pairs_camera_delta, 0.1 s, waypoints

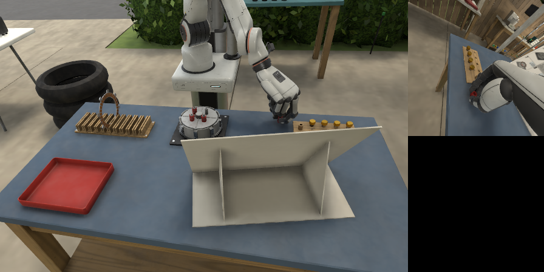R 281 -73 1008, 7 76 64, 73 40 -55, 8, tips 21 51 176, 34 79 178, 9 80 177, -14 61 79, -31 60 72. Base. Camera 636, -7 -77 -64

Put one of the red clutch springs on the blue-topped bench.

position x=+0 y=+6 z=+2 rotation rx=-0.1 ry=+0.5 rz=+0.6 grip=-8 thumb thumb_x=+2 thumb_y=+8 thumb_z=-2 index index_x=-2 index_y=-5 index_z=-2 middle middle_x=+0 middle_y=-3 middle_z=-2 ring ring_x=-1 ring_y=+0 ring_z=+0 little little_x=+1 little_y=-1 little_z=+1 | base forward=+0 left=+1 turn_left=+0.0
